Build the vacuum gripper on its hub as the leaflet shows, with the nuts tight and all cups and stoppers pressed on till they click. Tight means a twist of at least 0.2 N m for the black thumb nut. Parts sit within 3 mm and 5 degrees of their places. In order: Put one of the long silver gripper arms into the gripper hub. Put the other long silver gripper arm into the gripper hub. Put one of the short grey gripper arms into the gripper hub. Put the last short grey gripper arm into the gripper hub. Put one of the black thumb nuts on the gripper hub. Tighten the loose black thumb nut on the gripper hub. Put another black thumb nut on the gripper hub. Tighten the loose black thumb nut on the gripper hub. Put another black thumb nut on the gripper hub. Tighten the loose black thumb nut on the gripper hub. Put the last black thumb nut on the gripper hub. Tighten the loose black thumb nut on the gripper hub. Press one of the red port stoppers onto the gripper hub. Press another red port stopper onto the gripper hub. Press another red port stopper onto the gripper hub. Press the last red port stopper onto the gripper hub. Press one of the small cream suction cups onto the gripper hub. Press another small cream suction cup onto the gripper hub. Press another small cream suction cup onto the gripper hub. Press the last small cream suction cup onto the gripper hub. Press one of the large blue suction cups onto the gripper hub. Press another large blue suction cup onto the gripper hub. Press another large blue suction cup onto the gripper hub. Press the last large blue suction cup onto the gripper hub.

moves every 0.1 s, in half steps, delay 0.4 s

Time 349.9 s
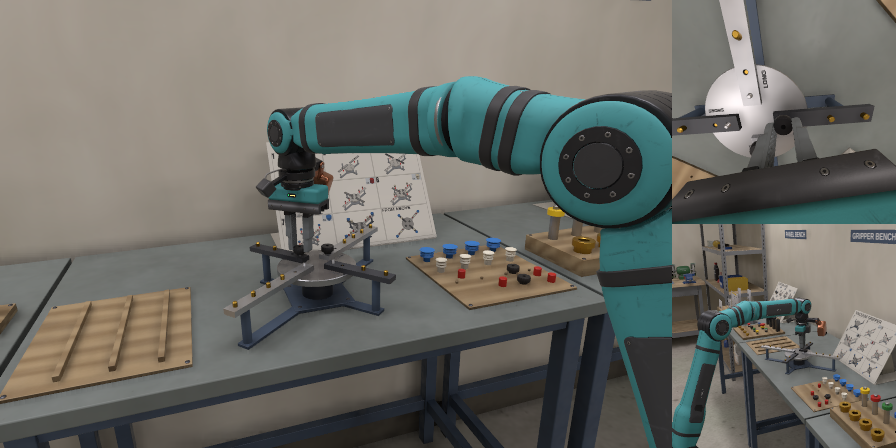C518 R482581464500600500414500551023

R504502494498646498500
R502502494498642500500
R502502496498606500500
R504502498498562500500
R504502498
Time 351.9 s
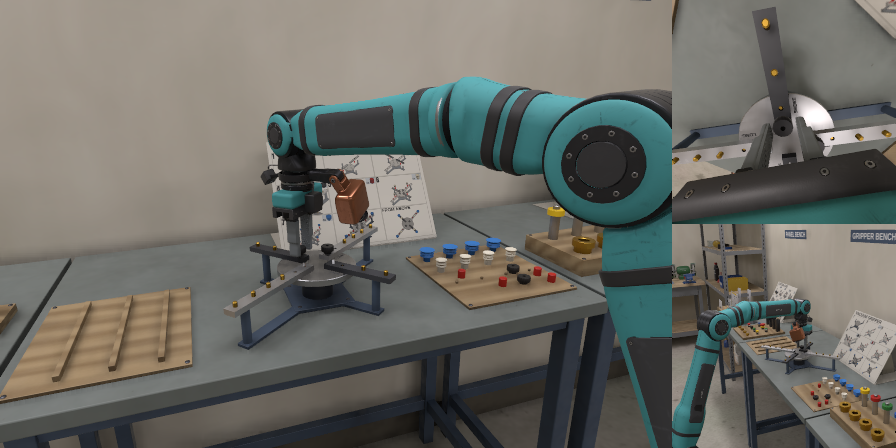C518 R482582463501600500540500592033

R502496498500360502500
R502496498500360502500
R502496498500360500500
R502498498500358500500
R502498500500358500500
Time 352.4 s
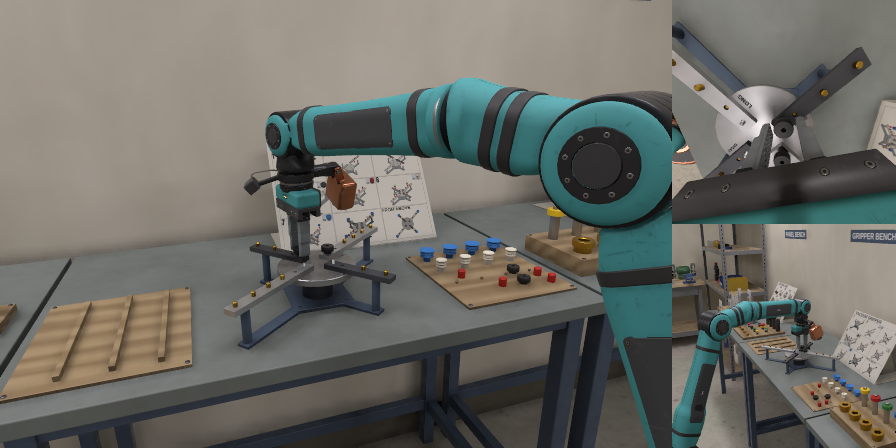C518 R482583464501600500454501589033

R504498500500360502500
R504496500500360502500
R504496498500360502500
R502496498500360502500
R502498498500360502500
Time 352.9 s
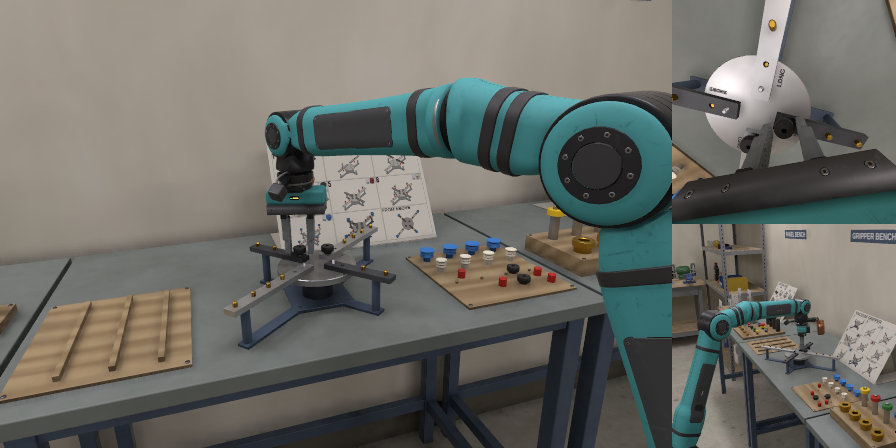C518 R482583464501600500400501498033

R502498500500358500500
R502498498500358500500
R502496498500358500500
R502496498500360500500
R502496500500360500500
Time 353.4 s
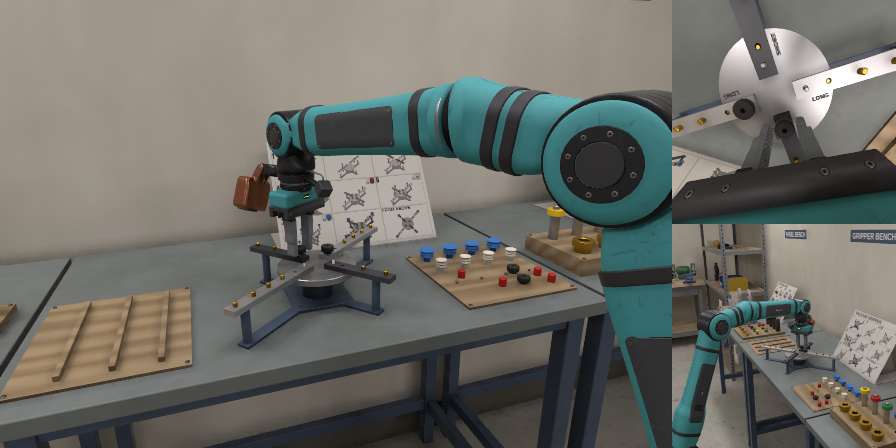C518 R482582464500600500448500415033

R502498500498360500500
R502498500498360500500
R502498498498360500500
R502496498500358500500
R502496498500368500500
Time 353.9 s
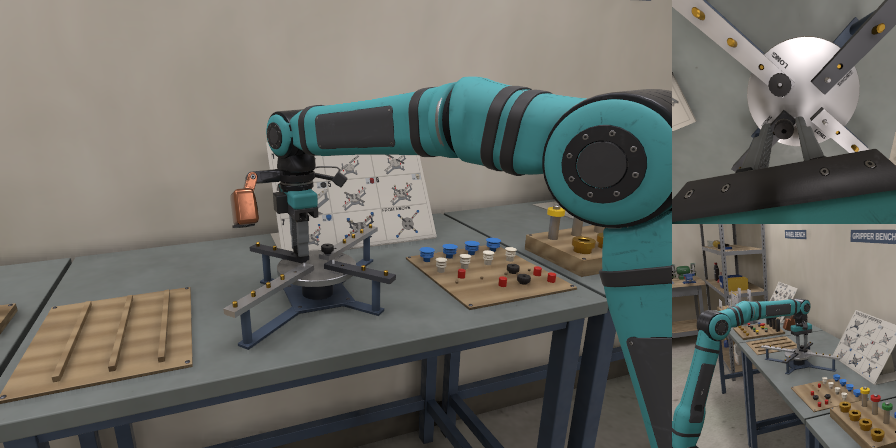C518 R482582464500600501535501406033

R502496498500408500500
hold
hold
R502498498500496500500
hold
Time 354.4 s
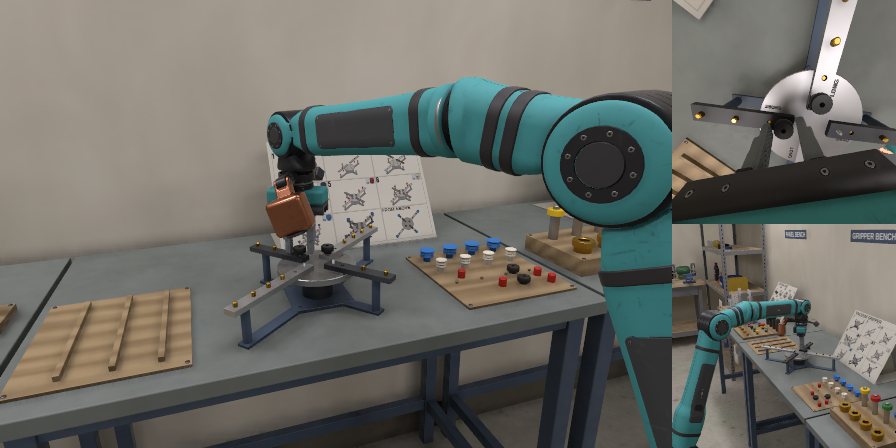C518 R482582464500600500599500489033

hold
R504496500500500500479
hold
hold
hold
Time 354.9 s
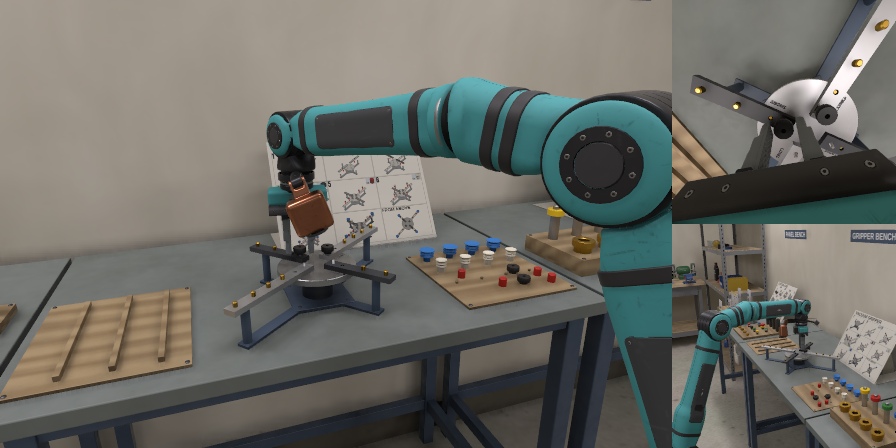C518 R482583464500600499599500510033

hold
R504496498500528500500
R504496498500572500500
R504496498500610500500
R504496500500632500500
R504496500500640500500
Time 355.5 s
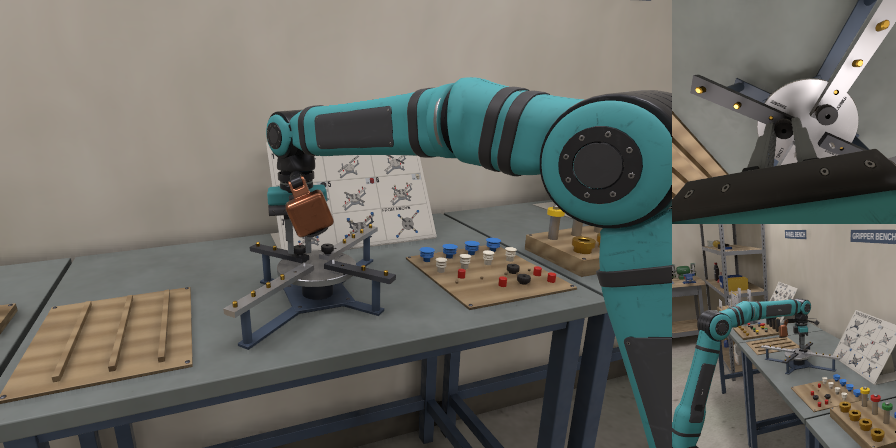C518 R482582464500600499599500510023

R504496500500642500500
R504496500500642500500
R504496500500642500500
R504496500500642500500
R504496500500642500500
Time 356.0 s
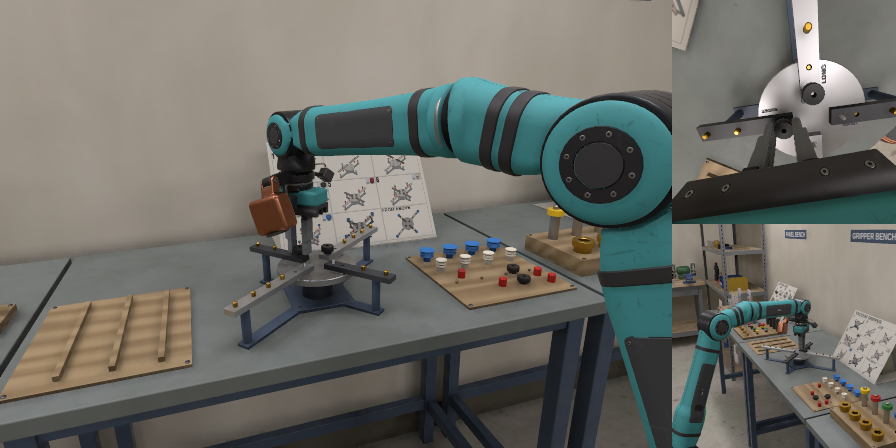C518 R482583464500600500583500444023

R504496500500642500500
R504496500500642498500
R504496500500642498500
R504496500500642500500
R504496500502642500500
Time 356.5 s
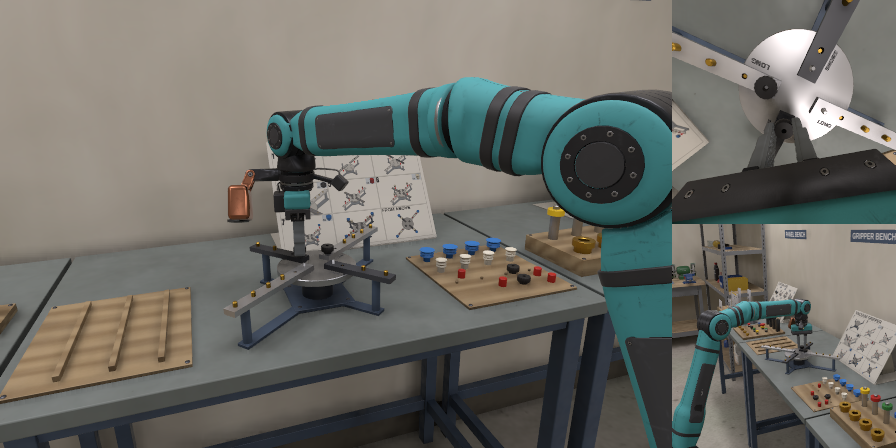C518 R482583464499600500497500400023

R504496500502642498500
R504496500500644498500
R504496500500644498500
R504496500500642498500
R504496500500642498500
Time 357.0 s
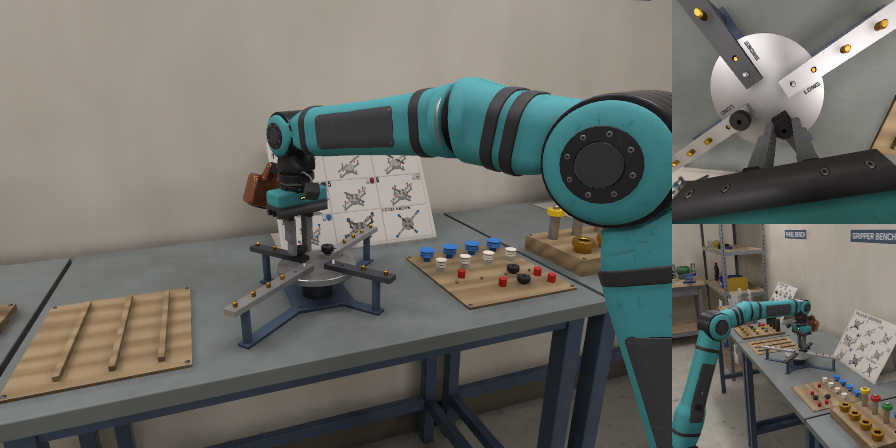C518 R482583464500600500414500449023

R504496500500642498500
R504496500500642498500
R504496500500642498500
R504496500500642498500
R504496500500644498500
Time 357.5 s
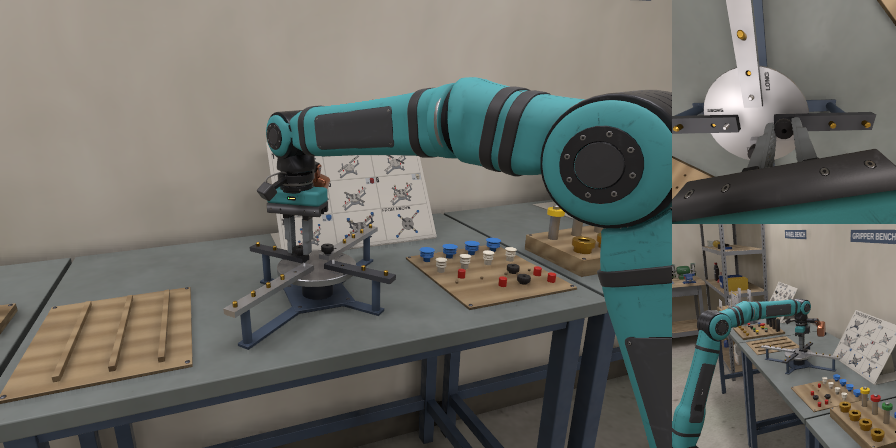C518 R482583464500600500411500545023

R504496500500644500500
R504496500500642500500
R504496500500626500500
R504496500498584500500
hold
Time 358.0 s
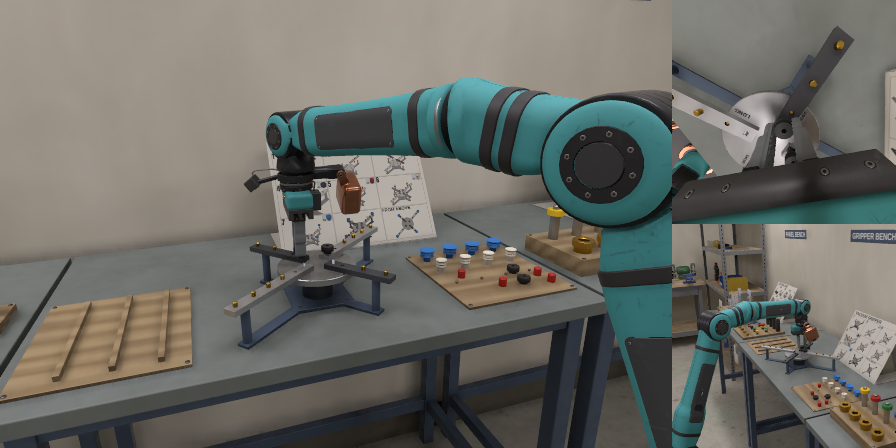C518 R482583464500600500481500598023

R504496500500516500500
hold
hold
hold
R504496500500500500514
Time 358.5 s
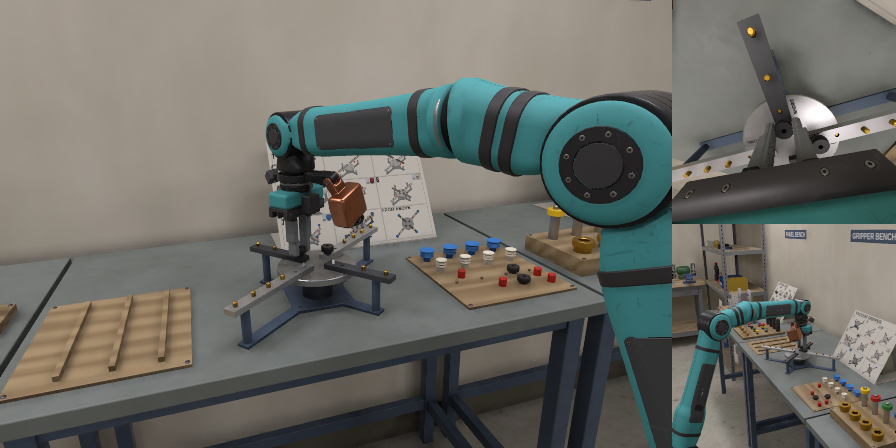C518 R482583464500600500561500579023

R504496500500500500510
R504496498500498500500
R502496498500464500500
R502496498500420500500
R502496498500384500500
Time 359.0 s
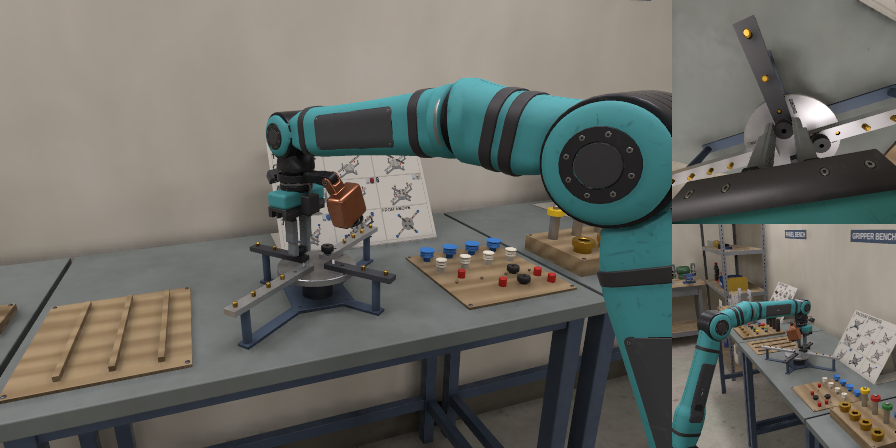C518 R482583464500600500563500578033

R502496498500366500500
R502496498500362500500
R502496498500360500500
R502498498500360500500
R504498498500358500500
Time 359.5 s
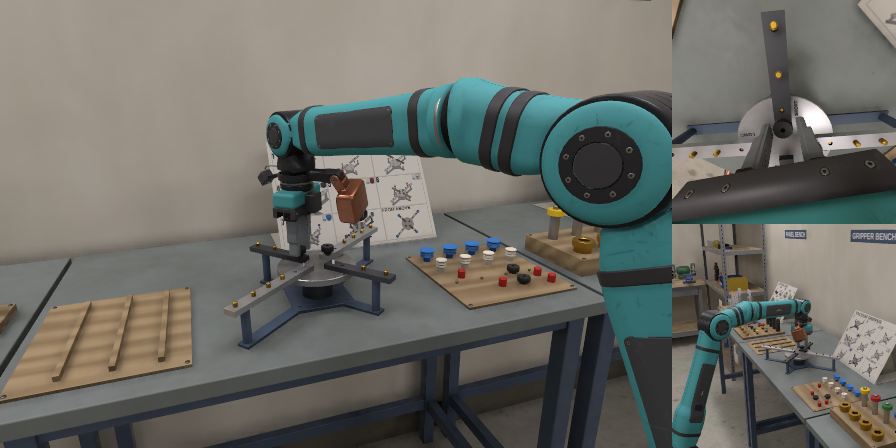C518 R482582464500600500541500591033

R504498500500358502500
R504496500500360502500
R502496500500360502500
R502496498502360502500
R502496498502358500500
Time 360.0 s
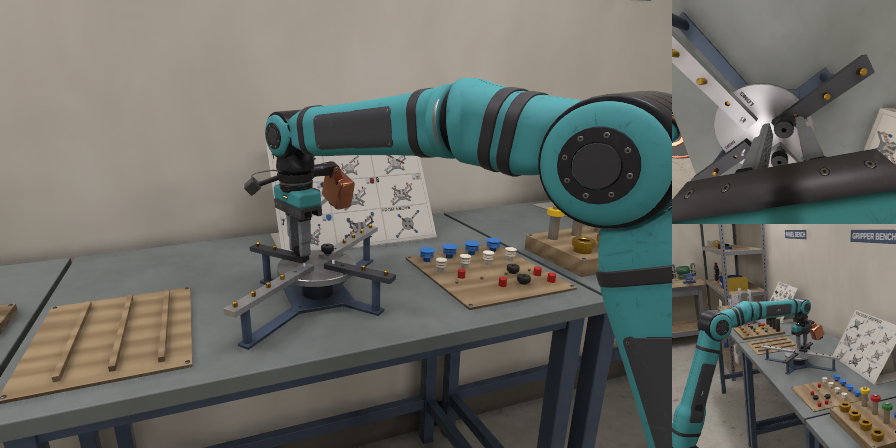C518 R482583464501600500439501579033

R502496498500358500500
R502498498500360500500
R502498500500360502500
R502498500500360502500
R504496500500360502500
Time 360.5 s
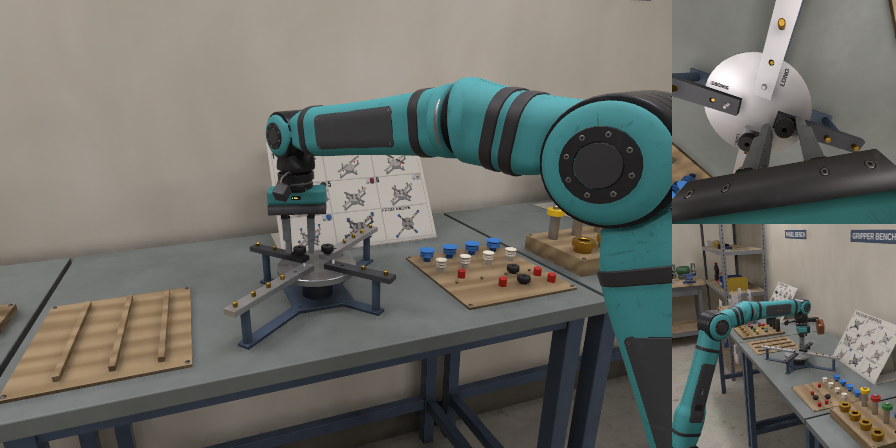C518 R482582464500600500400500490033

R502498498500358500500
R502498498500358500500
R502496498500358500500
R502496498498360500500
R502496498498360500500
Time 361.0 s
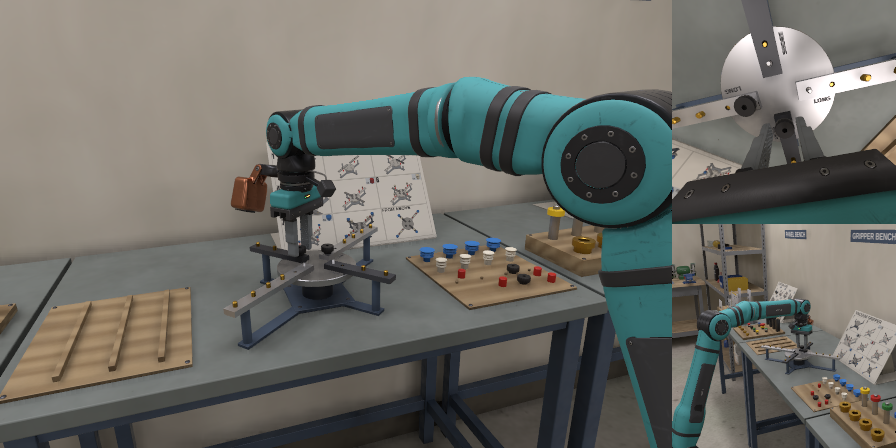C518 R482582464500600501446501416033

R502498500500360500500
R502498500500360500500
R504498500500360500500
R502496498500360500500
R502496498500382500500
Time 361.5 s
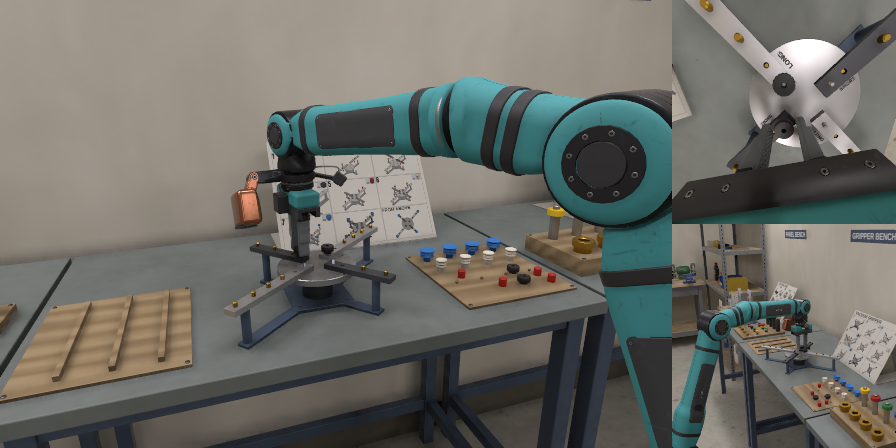C518 R482582464500600500552500414033

R502496498500426500500
hold
R502498498500490498500
hold
hold
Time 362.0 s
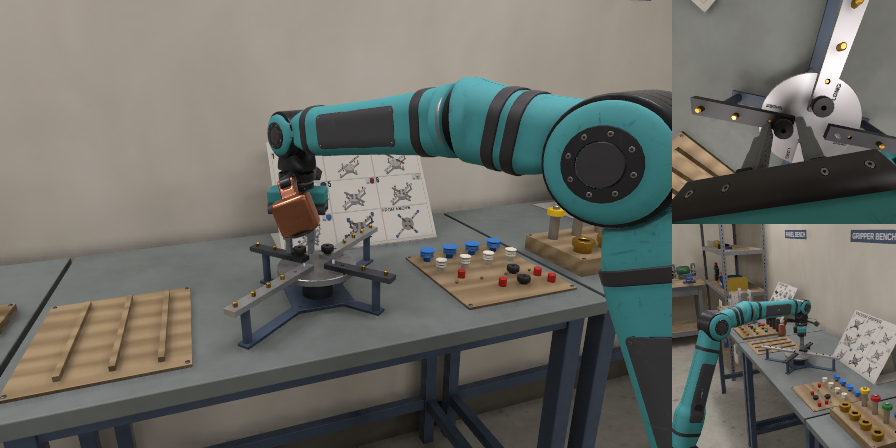C518 R482582464499600500600501495033

R502496500500500500479
hold
hold
hold
R504498498500508500500
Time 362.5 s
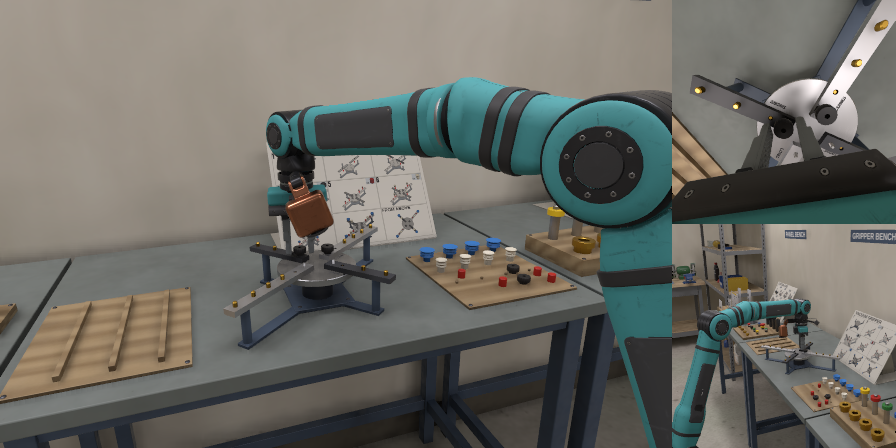C518 R482583464500600500599500510033

R504498498500544500500
R504498498500588500500
R504498498500620500500
R504498498500636500500
R504498500500640500500
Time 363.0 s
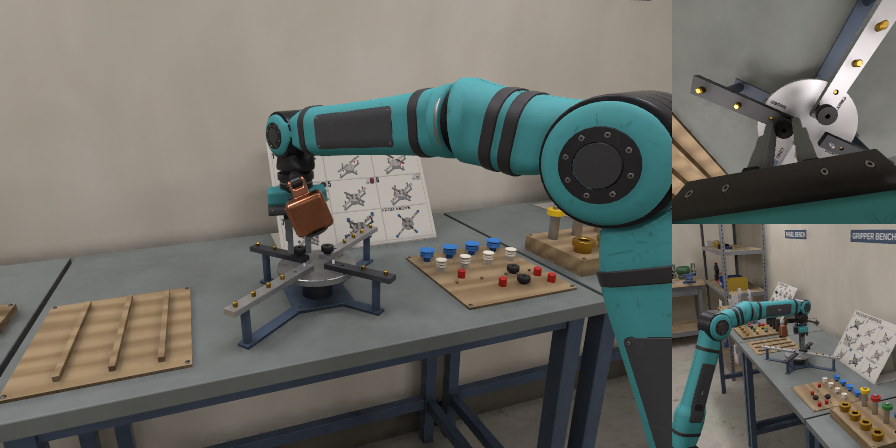C518 R482582464500600500600500509023

R504498500500642500500
R504498500502642500500
R504498500502642500500
R504498500502642500500
R504498500502642500500
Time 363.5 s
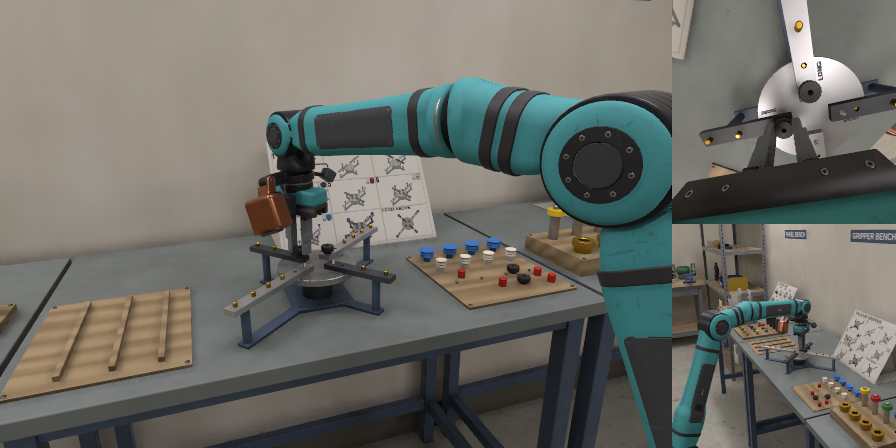C518 R482582464500600500578500438023

R504498500502642500500
R504498500502642500500
R504498500502642500500
R504498500500642498500
R504498500500642498500
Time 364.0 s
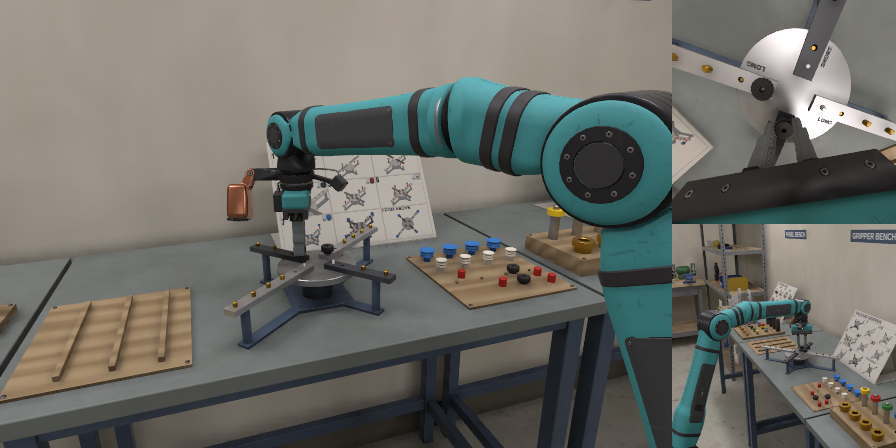C518 R482583464500600500489500401023

R504498500500644498500
R504498500500644498500
R504498500500642498500
R504498500500642498500
R504498500500642498500
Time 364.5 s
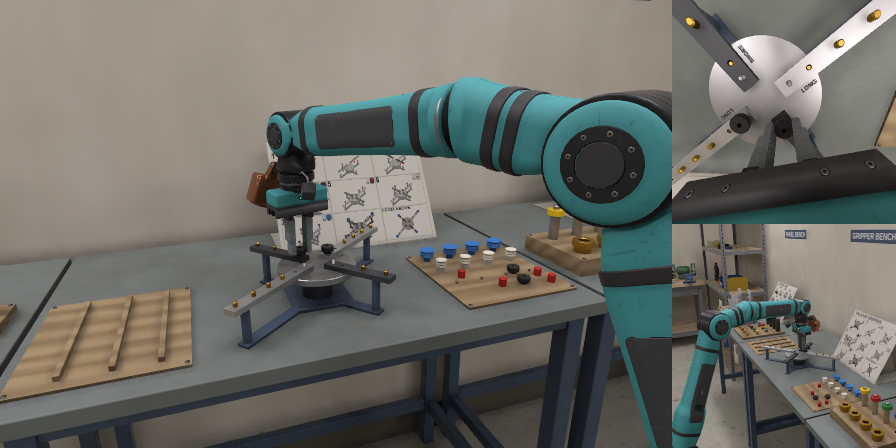C518 R482583464500600500410500456023

R504498500500642498500
R504498500500642498500
R504498500500642498500
R504498500500642498500
R504498500500642498500
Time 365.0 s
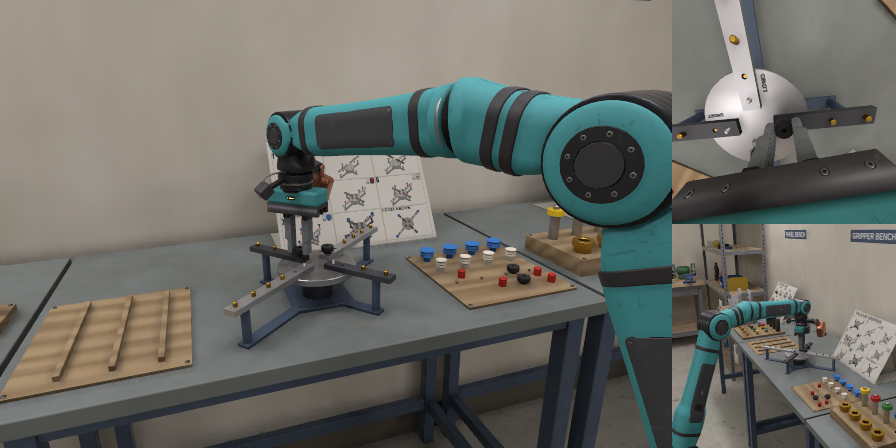C518 R482583464500600500415500552023

R504498500498642498500
R504498500498642500500
R504498500498610500500
R504498500500568500500
hold
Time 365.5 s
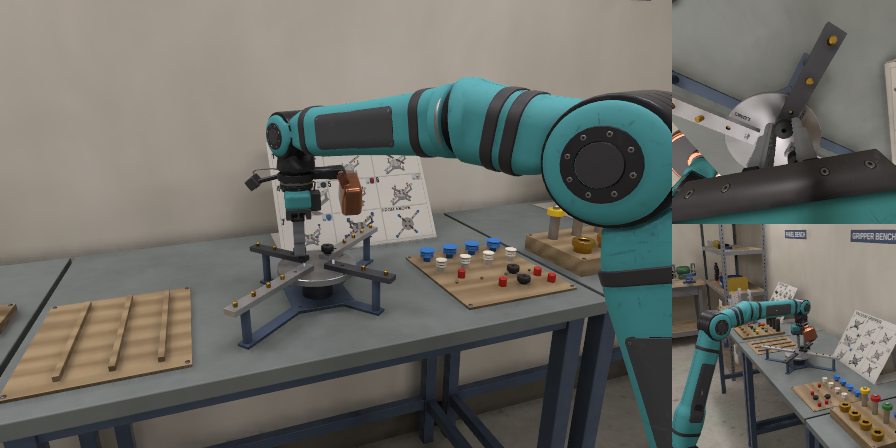C518 R482583464500600500499500600023

hold
hold
hold
R504498498500500500514
R504498498500500500510
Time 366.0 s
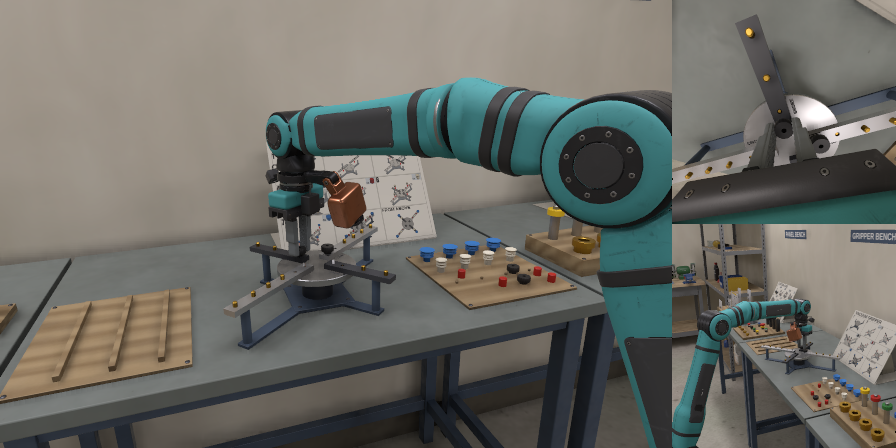C518 R482583464500600500562500578023

hold
R502496498
R502496498500486500500
R502496500500446500500
R502496500500404500500
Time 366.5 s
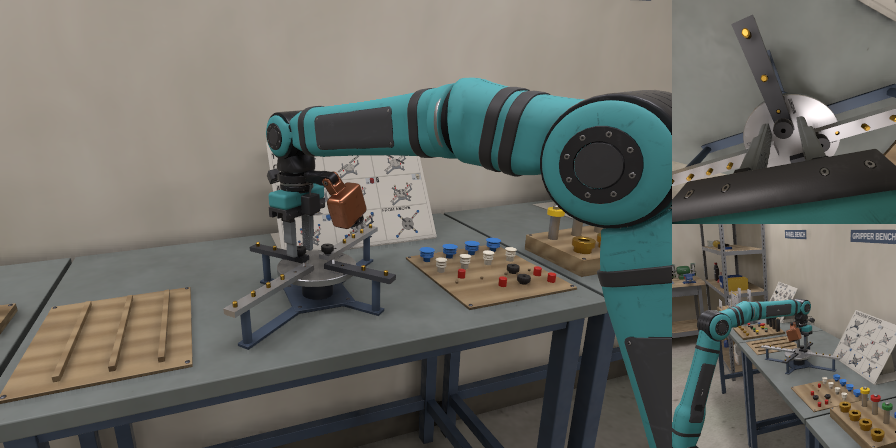C518 R482583464500600500563500578033

R502496500500376500500
R502496498500364500500
R504496498500360500500
R504496498500360500500
R504496498500360500500
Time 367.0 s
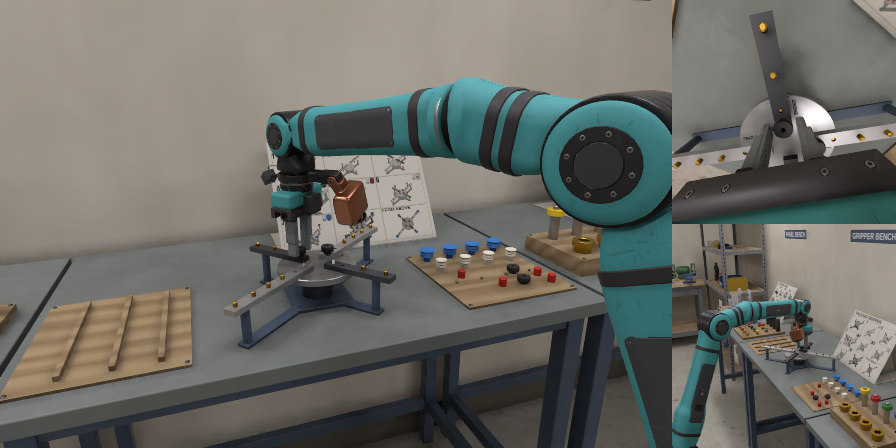C518 R482583464500600500543500590033

R502496498500360500500
R502496498500358500500
R502496500500358502500
R502498500500358502500
R502498500500360502500
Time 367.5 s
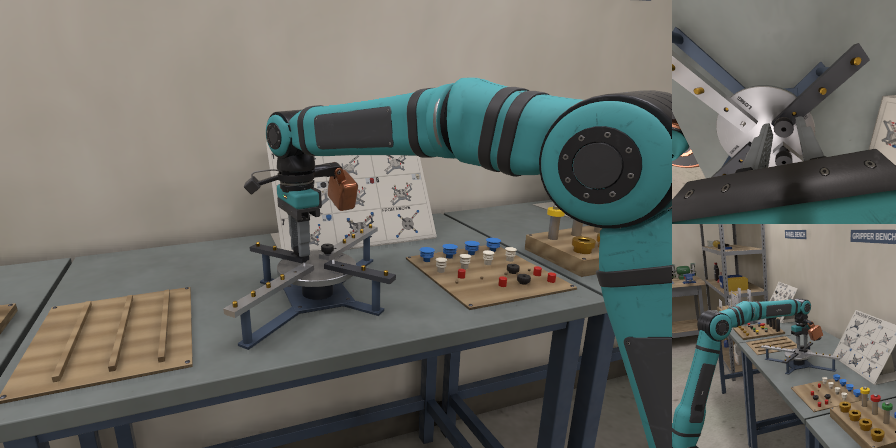C518 R482583464501600500457501590033

R502498498500360502500
R502496498500360502500
R504496498500360502500
R502496498500360500500
R502496500500360500500
